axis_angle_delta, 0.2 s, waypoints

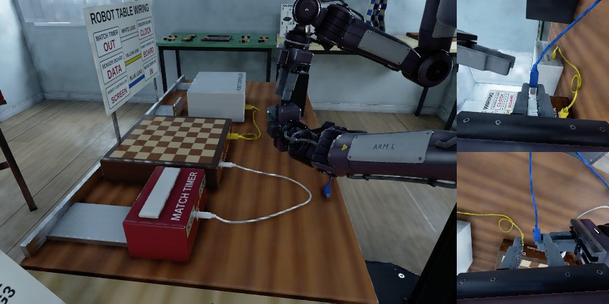R 421 -176 954, 19 8 -98, -42 91 0, 34. L 446 -142 906, 38 -93 -2, -2 1 -100, 12. Base. Camera 459 613 1216, 12 -86 -50, -99 -14 -1

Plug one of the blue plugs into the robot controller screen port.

right position: -0.1 0.3 -0.1; rotation: 0.26 0.25 0.93 0.3
left position: 0.1 -0.3 0.0; rotation: -0.36 -0.72 -0.59 1.6; gripper: 0.0
